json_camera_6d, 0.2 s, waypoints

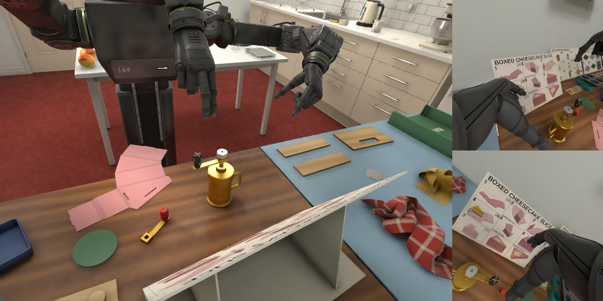R -46 -96 472, -7 80 59, 33 58 -74, 81, tips 13 -11 103, 20 89 104, 5 89 105, -9 33 56, -18 32 50. L 144 -112 605, -72 66 23, -27 -56 78, 60, tips 13 11 103, 13 -88 104, 6 -36 63, -8 -34 56, -18 -32 50. Base. Camera 1316, 7 -80 -59
{"right": {"position": [-0.046, -0.096, 0.472], "rotation": [0.941, -0.147, 0.305, 0.332, 0.579, -0.744], "gripper": 0.081, "thumb": [0.013, -0.011, 0.103], "index": [0.020, 0.089, 0.104], "middle": [0.005, 0.089, 0.105], "ring": [-0.009, 0.033, 0.056], "little": [-0.018, 0.032, 0.050]}, "left": {"position": [0.144, -0.112, 0.605], "rotation": [-0.644, -0.497, -0.582, -0.270, -0.564, 0.781], "gripper": 0.060, "thumb": [0.013, 0.011, 0.103], "index": [0.013, -0.088, 0.104], "middle": [0.006, -0.036, 0.063], "ring": [-0.008, -0.034, 0.056], "little": [-0.018, -0.032, 0.050]}, "base": [0.000, 0.000, 0.000]}

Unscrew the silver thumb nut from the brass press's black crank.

{"right": {"position": [-0.046, -0.096, 0.472], "rotation": [0.941, -0.147, 0.306, 0.332, 0.580, -0.744], "gripper": 0.081, "thumb": [0.013, -0.010, 0.103], "index": [0.019, 0.089, 0.104], "middle": [0.005, 0.089, 0.105], "ring": [-0.009, 0.033, 0.056], "little": [-0.017, 0.032, 0.051]}, "left": {"position": [0.076, -0.058, 0.578], "rotation": [-0.396, -0.667, -0.631, -0.244, -0.586, 0.773], "gripper": 0.060, "thumb": [0.013, 0.010, 0.103], "index": [0.014, -0.089, 0.104], "middle": [0.005, -0.037, 0.063], "ring": [-0.008, -0.034, 0.055], "little": [-0.018, -0.032, 0.050]}, "base": [0.000, 0.000, 0.000]}
